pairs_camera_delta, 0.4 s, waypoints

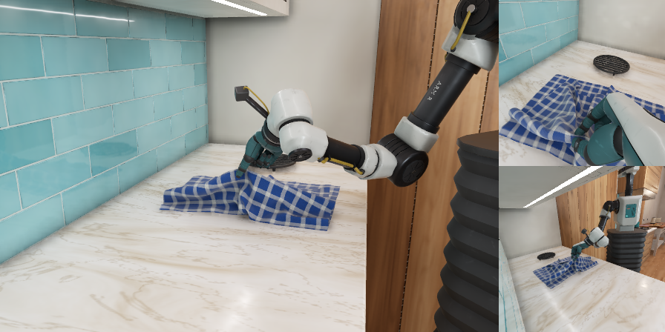R -20 12 951, -52 79 32, 14 -29 95, 0, tips 15 39 123, 17 53 124, 7 45 63, -10 43 56, -22 41 51. Camera 376, 0 -96 -27

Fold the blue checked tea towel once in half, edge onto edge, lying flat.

position x=-9 y=+1 z=-27 rotation rx=-1.4 ry=+1.0 rz=-1.6 thumb thumb_x=+2 thumb_y=+16 thumb_z=-6 index index_x=+3 index_y=-16 index_z=-7 middle middle_x=+0 middle_y=-1 middle_z=+1 ring ring_x=+0 ring_y=+0 ring_z=+0 little little_x=+1 little_y=-1 little_z=+1
